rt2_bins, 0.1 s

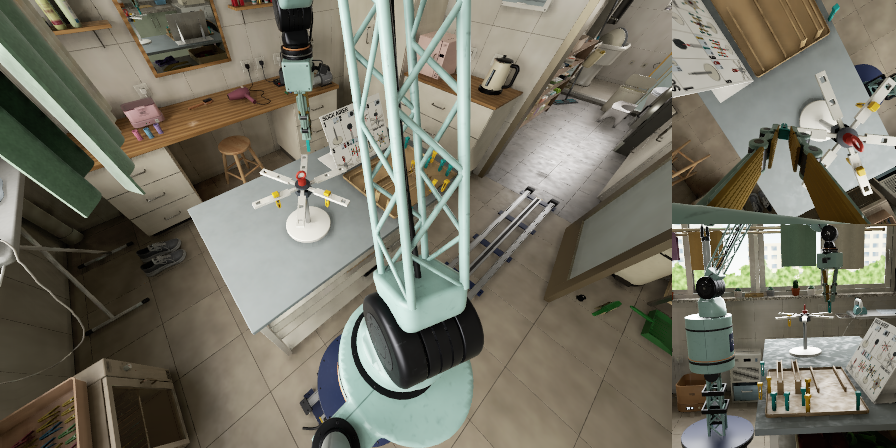R 728 -246 1188, 0 -1 -100, -78 62 -1, 21. Base. Camera 38 164 1643, 48 -38 -79, -62 -78 0

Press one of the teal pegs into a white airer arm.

0 130 132 125 128 128 130 255 128 128 128
